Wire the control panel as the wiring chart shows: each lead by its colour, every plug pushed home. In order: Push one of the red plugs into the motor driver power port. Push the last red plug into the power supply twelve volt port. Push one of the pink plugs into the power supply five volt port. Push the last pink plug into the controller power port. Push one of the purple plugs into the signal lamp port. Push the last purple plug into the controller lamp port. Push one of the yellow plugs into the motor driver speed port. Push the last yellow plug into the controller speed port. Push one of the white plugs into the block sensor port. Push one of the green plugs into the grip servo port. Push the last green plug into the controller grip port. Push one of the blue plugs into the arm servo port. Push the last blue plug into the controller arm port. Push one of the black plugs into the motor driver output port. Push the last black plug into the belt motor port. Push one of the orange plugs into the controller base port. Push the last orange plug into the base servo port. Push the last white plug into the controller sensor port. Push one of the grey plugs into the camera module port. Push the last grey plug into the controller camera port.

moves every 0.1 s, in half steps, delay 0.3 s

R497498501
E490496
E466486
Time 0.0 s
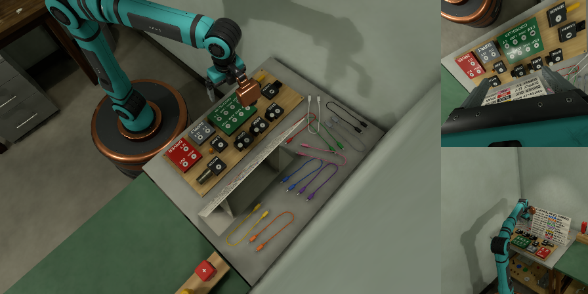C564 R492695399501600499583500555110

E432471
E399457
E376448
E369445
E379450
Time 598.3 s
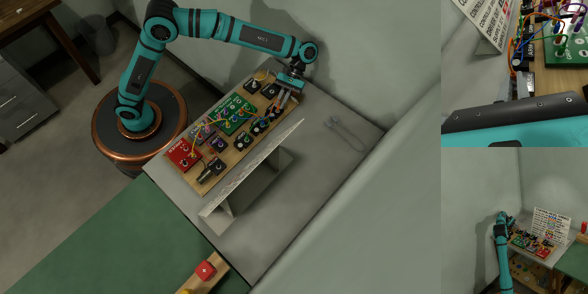C564 R543743412458559431414500551011

R498500501
R498502501
R498504501
R498504501500500500500
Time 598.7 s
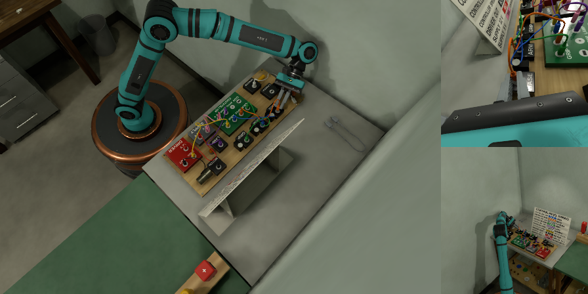C564 R543743412458559431414500551011

hold
hold
hold
hold
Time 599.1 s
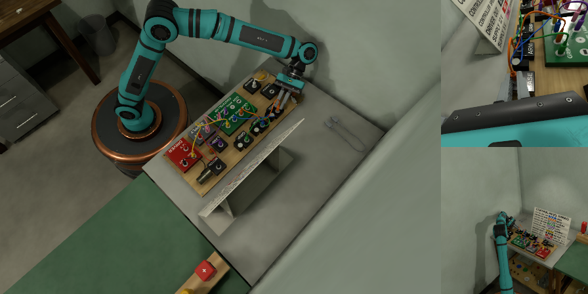C564 R543744412458559431414500552011

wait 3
R498498501500500500514
R498498501500500500507
hold
hold
R496496500503500498500
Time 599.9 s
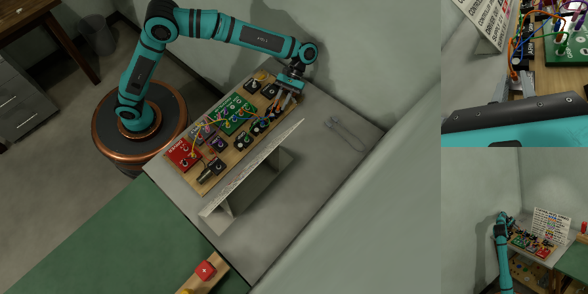C564 R543744412458559431414500552021

R497496499507500496500
R498496501510500494500
R499496503511500491500
R498496504511500491500
R497496502512500493500
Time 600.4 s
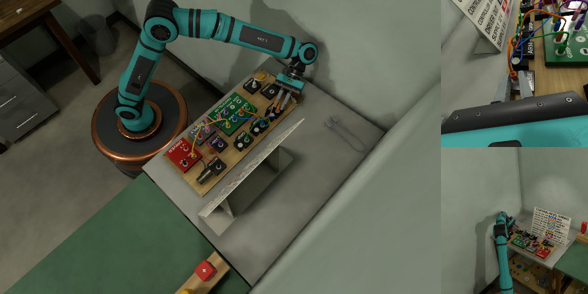C564 R543744412458560431414500552018

R498498501512500493500
R498498501512500493500
R498496501512500493500
R497494502512500493500
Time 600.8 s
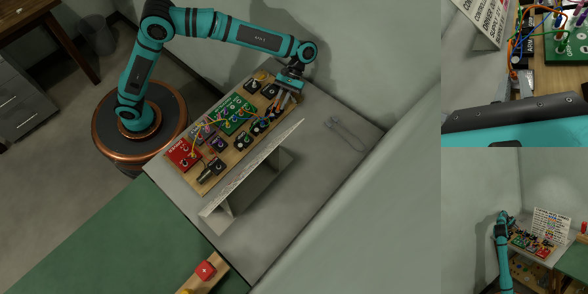C564 R543744412462567436414500551018

R498496501510500494500
hold
R498498501
hold
